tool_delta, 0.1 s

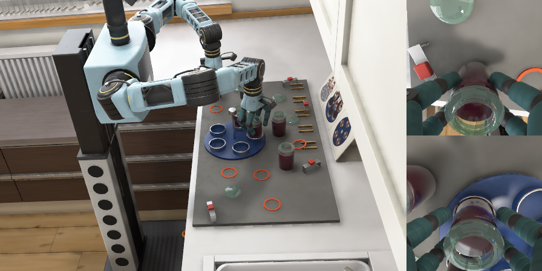R 82 990 1376, 0 100 0, -71 0 -71, 46, tips 19 -32 130, 19 31 131, -19 30 131, -19 -31 131. L -47 997 1675, 0 100 0, 9 0 -100, 30, tips 19 23 131, 19 -23 131, -19 -25 131, -19 25 131. Base. Camera 1064, -6 59 80, 100 9 0

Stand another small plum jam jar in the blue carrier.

R500500499500500500504t500498500i500503500m500504500r500497500 L500500499500500500485t500492498i500512496m500511497r500487496 B500500500
